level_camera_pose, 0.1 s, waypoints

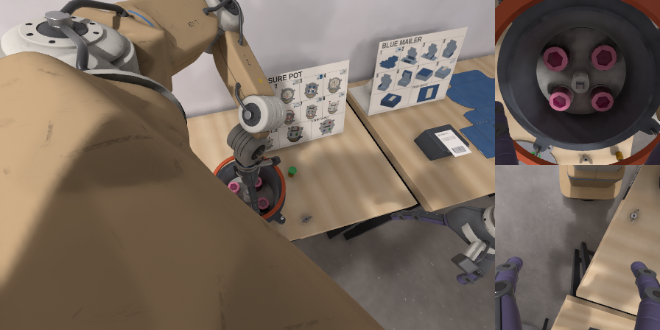R 368 458 75, 0 100 0, -57 0 82, 126, tips 0 -74 146, 0 74 147. L -1 604 275, 0 100 3, 26 3 -96, 126, tips 0 99 128, 0 -94 137. Base. Head 55 60. Camera 776, 0 87 50, 100 0 0
R592615269500600500443500582126t500500500i500500500 L500651319500600503526503404126t500500500i500500500 B500500500 E500500

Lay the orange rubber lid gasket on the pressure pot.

L499656319500600503526503403126t500518481i500481476 E499500
